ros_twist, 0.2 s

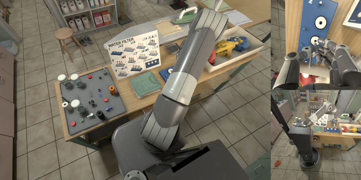R 480 -529 141, -1 0 -100, 98 20 -1, 8, tips 0 -15 175, 30 14 177, 0 16 178, -30 14 177. Base. Head -26 60. Camera 0 126 895, 45 -22 -87, -44 -90 0

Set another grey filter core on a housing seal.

twist: {linear: {x: -0.007, y: -0.026, z: -0.117}, angular: {x: 0.00, y: 0.00, z: 0.00}}
gripper: {position: 0.000}
thumb: {thumb_x: 0.000, thumb_y: 0.000, thumb_z: 0.000}
index: {index_x: 0.000, index_y: 0.000, index_z: 0.000}
middle: {middle_x: 0.000, middle_y: 0.000, middle_z: 0.000}
ring: {ring_x: 0.000, ring_y: 0.000, ring_z: 0.000}
cmd_vel: {linear: {x: 0.000, y: 0.000}, angular: {z: 0.00}}
head: {pan: 0.00, tilt: 0.00}
